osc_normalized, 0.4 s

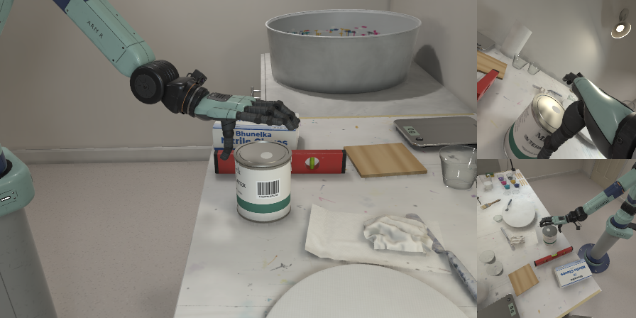R 571 394 898, 46 24 -85, 76 39 52, 96, tips 15 -36 106, 21 130 107, 4 130 108, -12 131 104, -31 125 84. Camera 1124 -149 1260, -67 59 -45, 67 74 -4

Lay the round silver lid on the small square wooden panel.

[0.015, 0.005, -0.022, 0.342, 0.451, -0.300, -1.00, 0.000, 0.031, 0.031, 0.001, -0.036, 0.029, 0.000, -0.029, 0.029, 0.000, -0.032, 0.032, 0.003, -0.028, 0.028]
